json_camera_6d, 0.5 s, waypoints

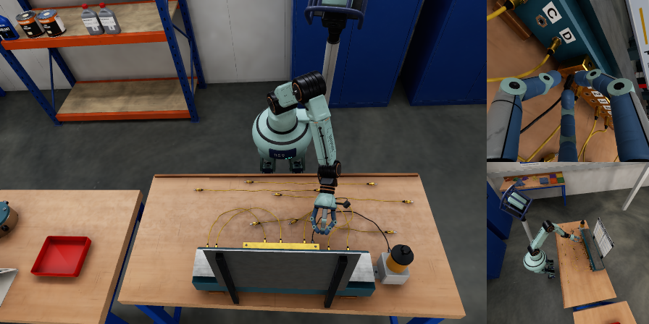R 314 274 1300, -16 98 -14, -94 -19 -29, 19, tips 0 -18 147, 15 9 147, -15 9 146. Base. Camera 1310, -10 -62 -78
{"arm": {"position": [0.314, 0.274, 1.300], "rotation": [0.313, -0.088, -0.946, -0.937, -0.194, -0.292], "gripper": 0.019, "thumb": [0.000, -0.018, 0.147], "index": [0.015, 0.009, 0.147], "middle": [-0.015, 0.009, 0.146]}, "base": [0.000, 0.000, 0.000]}

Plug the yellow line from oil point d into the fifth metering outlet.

{"arm": {"position": [0.272, 0.240, 1.334], "rotation": [0.087, 0.030, -0.996, -0.897, -0.433, -0.091], "gripper": 0.020, "thumb": [0.000, -0.018, 0.147], "index": [0.016, 0.009, 0.147], "middle": [-0.015, 0.009, 0.146]}, "base": [0.000, 0.000, 0.000]}
